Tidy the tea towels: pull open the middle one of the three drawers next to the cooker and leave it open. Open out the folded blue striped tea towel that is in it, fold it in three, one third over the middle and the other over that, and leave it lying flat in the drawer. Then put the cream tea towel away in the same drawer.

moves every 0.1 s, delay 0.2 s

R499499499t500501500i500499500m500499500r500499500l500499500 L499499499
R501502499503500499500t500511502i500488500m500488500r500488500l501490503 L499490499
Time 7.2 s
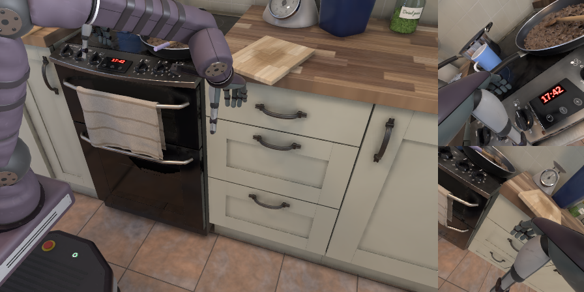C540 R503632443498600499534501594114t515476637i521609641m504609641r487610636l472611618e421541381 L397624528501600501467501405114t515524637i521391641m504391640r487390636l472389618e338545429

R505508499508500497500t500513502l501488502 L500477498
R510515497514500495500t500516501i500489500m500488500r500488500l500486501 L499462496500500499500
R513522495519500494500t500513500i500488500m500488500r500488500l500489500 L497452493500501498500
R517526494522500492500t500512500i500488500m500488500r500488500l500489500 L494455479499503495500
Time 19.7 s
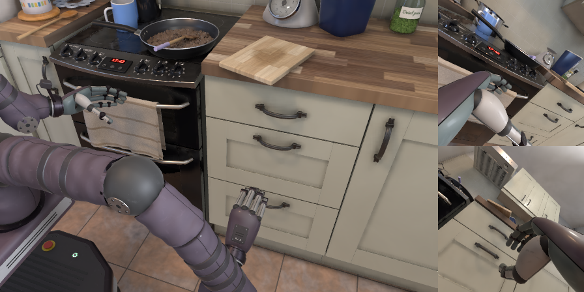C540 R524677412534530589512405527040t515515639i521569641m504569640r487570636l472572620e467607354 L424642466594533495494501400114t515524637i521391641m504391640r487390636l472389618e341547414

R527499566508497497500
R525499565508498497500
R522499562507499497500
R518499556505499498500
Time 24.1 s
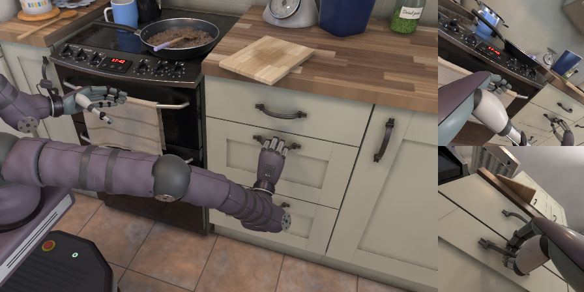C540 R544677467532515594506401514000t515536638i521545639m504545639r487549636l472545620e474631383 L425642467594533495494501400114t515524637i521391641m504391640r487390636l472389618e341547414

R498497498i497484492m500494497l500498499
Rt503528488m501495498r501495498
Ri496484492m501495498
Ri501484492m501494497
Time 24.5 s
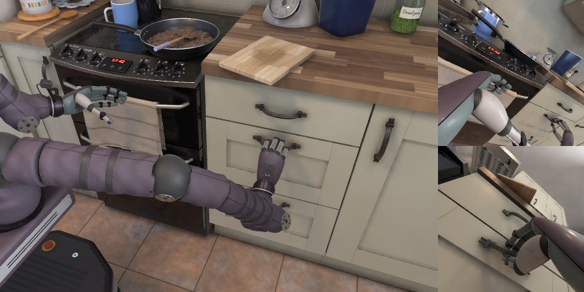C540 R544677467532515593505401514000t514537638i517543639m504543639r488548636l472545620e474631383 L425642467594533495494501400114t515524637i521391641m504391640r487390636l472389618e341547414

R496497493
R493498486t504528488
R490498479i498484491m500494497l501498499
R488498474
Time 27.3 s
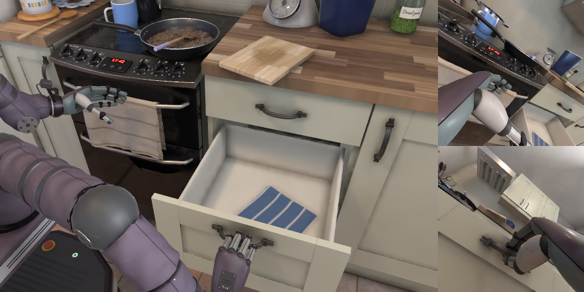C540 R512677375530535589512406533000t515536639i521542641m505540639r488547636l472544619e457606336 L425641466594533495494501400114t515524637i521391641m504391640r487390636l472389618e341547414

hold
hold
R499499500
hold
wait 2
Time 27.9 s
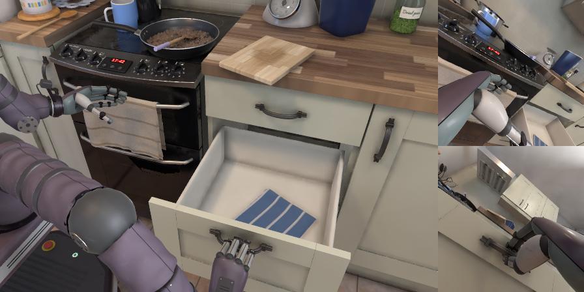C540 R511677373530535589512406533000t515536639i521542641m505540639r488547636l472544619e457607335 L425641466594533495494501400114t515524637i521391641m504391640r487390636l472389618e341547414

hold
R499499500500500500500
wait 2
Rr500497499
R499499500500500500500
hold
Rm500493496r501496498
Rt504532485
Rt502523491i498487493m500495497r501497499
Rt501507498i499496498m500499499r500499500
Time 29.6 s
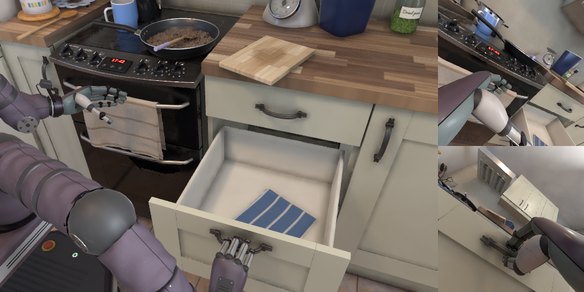C540 R511677373530534589511406533001t515531639i521548641m505547639r487553637l472549620e457607335 L425641466594533495494501400114t515524637i521391641m504391640r487390636l472389618e341547414

Ri500507500
hold
Rm500501500
hold
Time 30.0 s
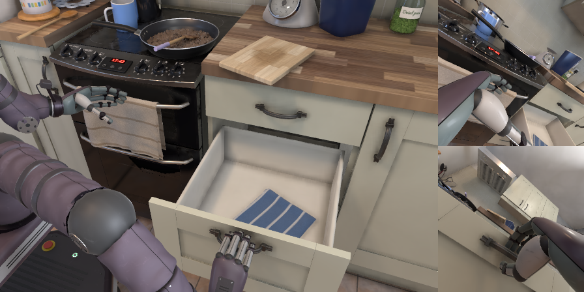C540 R511677373530534589511406533030t515519640i521564641m504564641r487565636l472567621e457607335 L425641466594533495494501400114t515524637i521391641m504391640r487390636l472389618e341547414

R498498498
R494497487500500501500
R490494476499500502500
R490488471496500502500
R492481474492501503500
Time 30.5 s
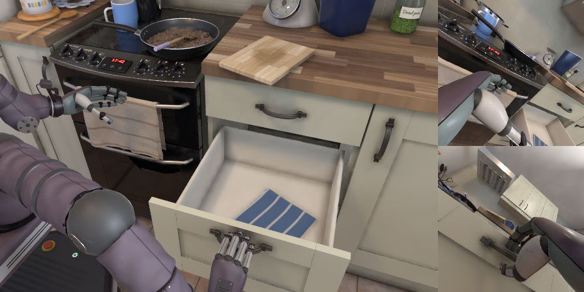C540 R510677370530535589512406533030t515519640i521564641m504564641r487565636l472568621e456607334 L425641466594533495494501400114t515524637i521391641m504391640r487390636l472389618e341547414

R497470485487502505500
R502460495482503507500
R506451501479503508500
R508448505477503509500
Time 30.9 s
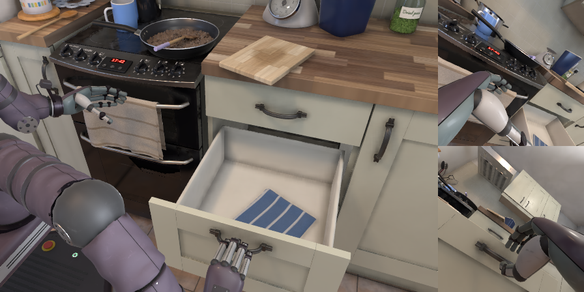C540 R509670364530546584517411543030t515519640i521564641m504564641r487565636l472568621e453595335 L425641466594533495494501400114t515524637i521391641m504391640r487390636l472389618e341547414

R510450510477504510500
R512456516477505510500
R514464525478507511500
R515473534478508511500
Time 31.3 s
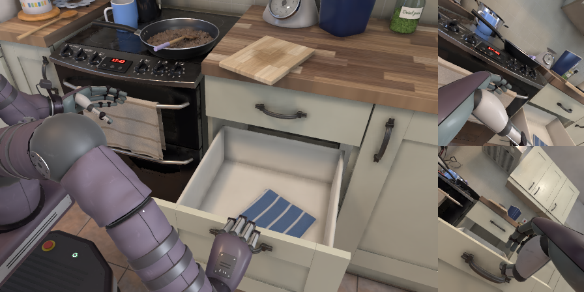C540 R512657366527568568528427562030t515519640i521564641m504564641r487565636l472568621e448572347 L425641466594533495494501400114t515524637i521391641m504391640r487390636l472389618e341547414

R518482544479510512500
R520490551479511512500
R521494554480512512500
R521496556480512512500
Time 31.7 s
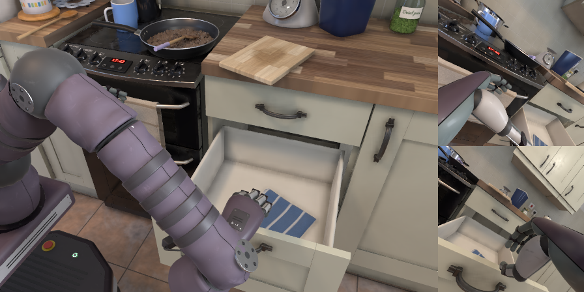C540 R517652375523583551540444573030t515519640i521564641m504564641r487565636l472568621e443560358 L425641466594533495494501400114t515524637i521391641m504391640r487390636l472389618e341547414

R522498556481512512500
R522500556481513512500
R520506554482515511500
R515511550483517510500
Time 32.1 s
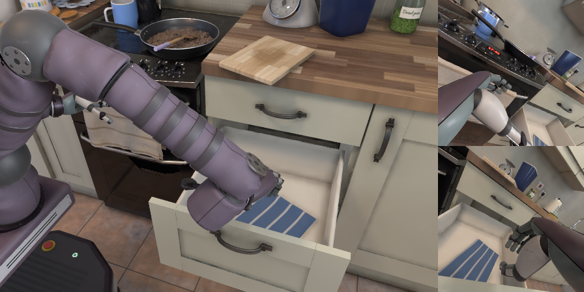C540 R524653393513595527558470576030t515519640i521564641m504564641r487565636l472568621e436551371 L425641466594533495494501400114t515524637i521391641m504391640r487390636l472389618e341547414

R508520544486519509500
R501528538489521507500
R494537529492523505500
R487544522495524504500
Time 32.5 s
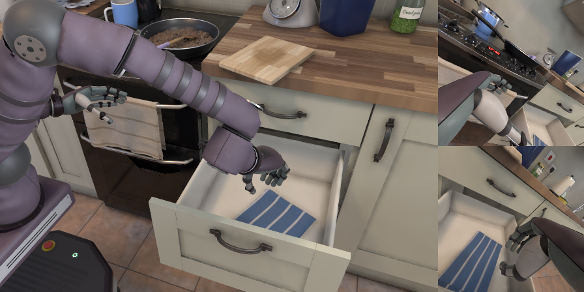C540 R527659406505599509574490566030t515519640i521564641m504564641r487565636l472568621e436549378 L425642467594533495494501400114t515524637i521391641m504391640r487390636l472389618e341547414

R483549516496525504500
R482552514497526504500
R481553512498526503500
R480553510498526502500
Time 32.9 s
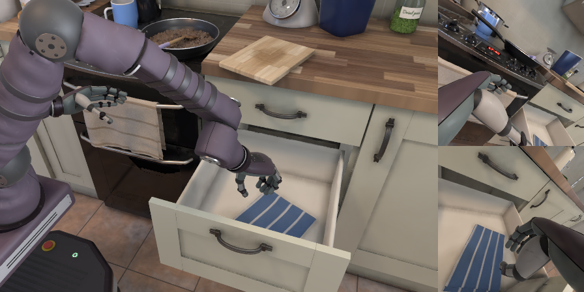C540 R523674412501600504590497544030t515519640i521564641m504564641r487565636l472568621e439551385 L425641467594533495494501400114t515524637i521391641m504391640r487390636l472389618e341547414

R480552506498526502500
R481550504498525502500
R482548502498525501500
R482547500498526501500
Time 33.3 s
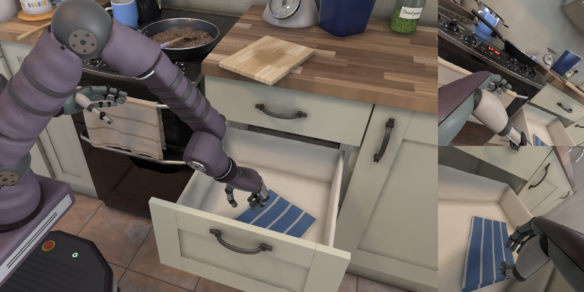C540 R518690415499600503598500518030t515519640i521564641m504564641r487565636l472568621e445557398 L425642467594533495494501400114t515524637i521391641m504391640r487390636l472389618e341547414

R483547499499526500500
R484546498499525500500
R486540499500521500500e517530522
R488531499500517500500e513525516
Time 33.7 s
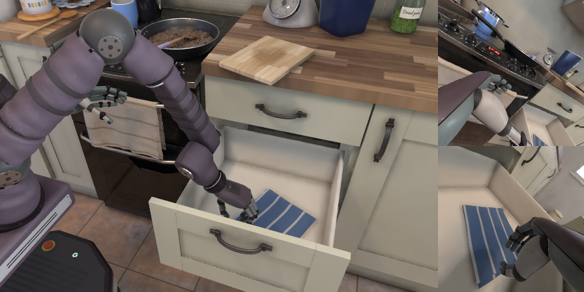C540 R513705414499600502599501490030t515519640i521564641m504564641r487565636l472568621e451566409 L425642467594533495494501400114t515524637i521391641m504391640r487390636l472389618e341547414

R492519498500511500500
hold
hold
hold
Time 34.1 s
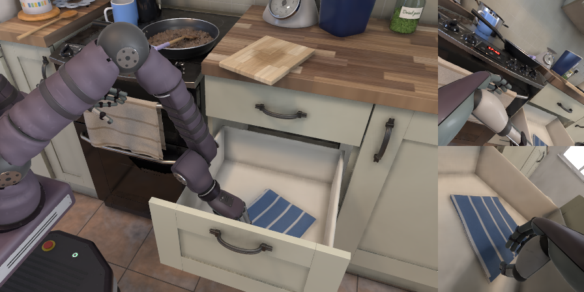C540 R510713413499600502597501475030t515519640i521564641m504564641r487565636l472568621e454572413 L425642467594533495494501400114t515524637i521391641m504391640r487390636l472389618e341547414

R499499500
hold
R499500501
R499508502
R499516504
R499522506
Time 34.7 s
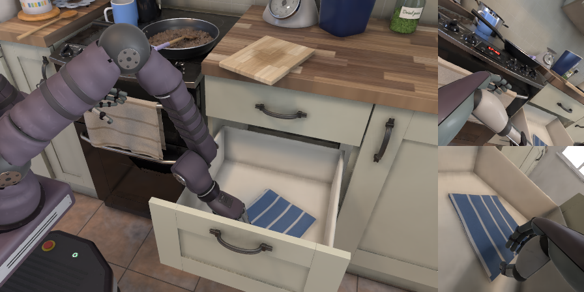C540 R510714414499600502597501475030t515519640i521564641m504564641r487565636l472568621e454573414 L425642467594533495494501400114t515524637i521391641m504391640r487390636l472389618e341547414

R499523506
R499519504
R500515502
R500511502
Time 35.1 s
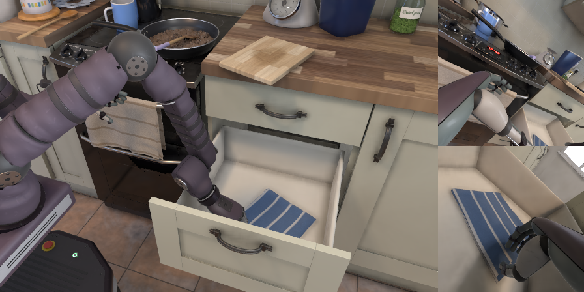C540 R509720415499600501597501475030t515519640i521564641m504564641r487565636l472568621e456578416 L425642467594533495494501400114t515524637i521391641m504391640r487390636l472389618e341547414

R500510501
hold
hold
hold
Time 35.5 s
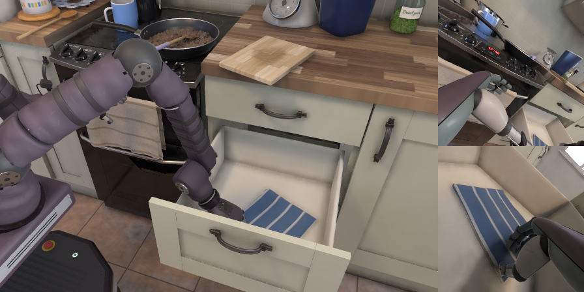C540 R510725416499600502597501475030t515519640i521564641m504564641r487565636l472568621e459583417 L425642467594533495494501400114t515524637i521391641m504391640r487390636l472389618e341547414

hold
R500500499
R500501499
hold
Rt500501500
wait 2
Rt500505500i500495500m500495500r500496500l500495500
hold
Rt500505500i500495500m500495500r500495500l501495500
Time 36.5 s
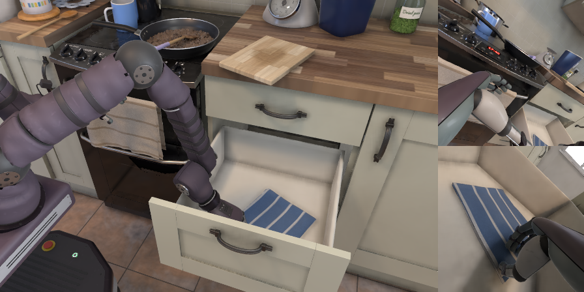C540 R510725416499600502597501475030t515519640i521564640m504564641r487565636l472567621e459583417 L425642467594533495494501400114t515524637i521391641m504391640r487390636l472389618e341547414

Rt500505500i500495500m500495500r500495500l501495500
Ri500495500m500495500r500495500l500495500
Rt500505500i500495500m500495500r500495500l500495500
Rt500505500i500495500m500495500r500495500l500495500
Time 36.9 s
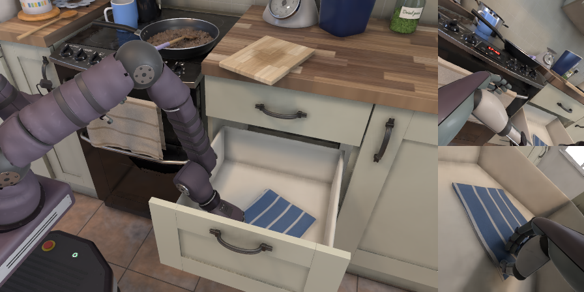C540 R510725416499600502597501475020t515523640i521558641m504558641r487559636l473561621e459583417 L425642467594533495494501400114t515524637i521391641m504391640r487390636l472389618e341547414

Rt500505500i500495500m500495500r500495500l500495500
Rt500506500i500494500m500495500r500495500l500495500
Rt500506500i500494500m500495500r500495500l500495500
Rt500506500i500494500m500494500r500495500l500495500
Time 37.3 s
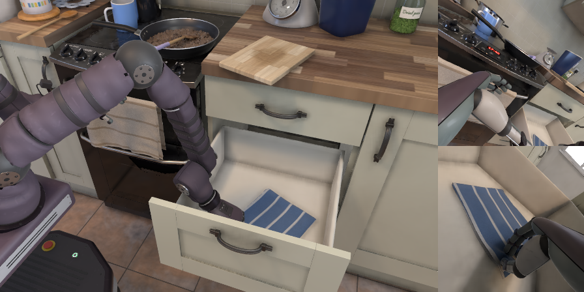C540 R510725416499600502597501475008t515528640i521551641m504550641r487552636l473553621e459583417 L425642467594533495494501400114t515524637i521391641m504391640r487390636l472389618e341547414

Rt500507499i500494499m500494499r500495500l500495500
Rt500507499i500495499m500494499r500495500l500496500
Rt501515495i498492496m500496497
Rt502528490i497486493m500492495
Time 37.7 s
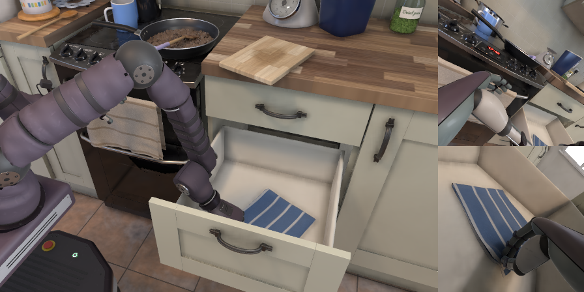C540 R510725416499600502597501475000t515531641i522545641m504545641r487545636l473547621e459583417 L425642467594533495494501400114t515524637i521391641m504391640r487390636l472389618e341547414

Rt504537484i496480489m501490494
hold
hold
Ri496481489
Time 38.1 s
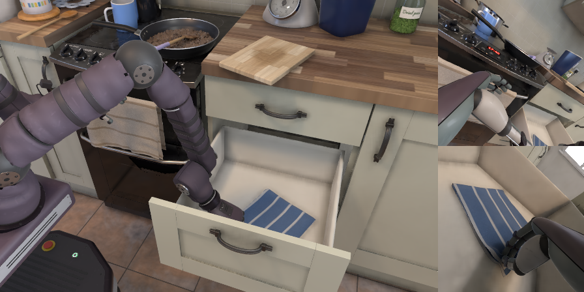C540 R510725416499600502597501475000t515533640i522545641m505545641r487542636l473545621e459583417 L425642467594533495494501400114t515524637i521391641m504391640r487390636l472389618e341547414

hold
R500496499
R503487498
R507479498i497480489
R511473499
R516470499500498500500
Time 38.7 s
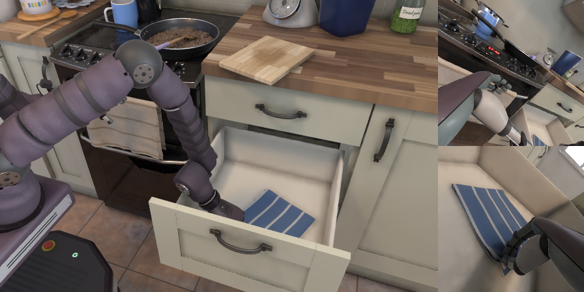C540 R510724416499600501597501475000t514534640i521545641m506545641r487542636l473545621e458581417 L425642467594533495494501400114t515524637i521391641m504391640r487390636l472389618e341547414

R523468497500496500500m499489494
R528467496500494500500
R529470495500494500500
R526475495500494500500t505535484
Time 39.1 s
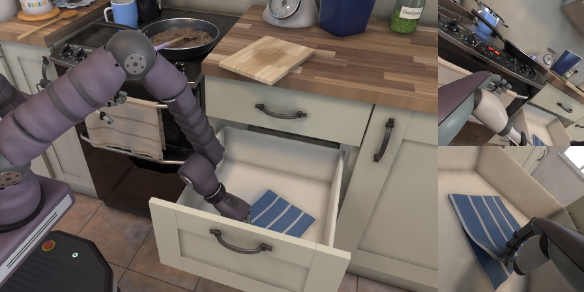C540 R516715415499600501597501477000t514534640i521545641m504545641r487542636l473545621e455575416 L425642467594533495494501400114t515524637i521391641m504391640r487390636l472389618e341547414

R517484497
Ri497479489
hold
R501497500500500499500i497479489
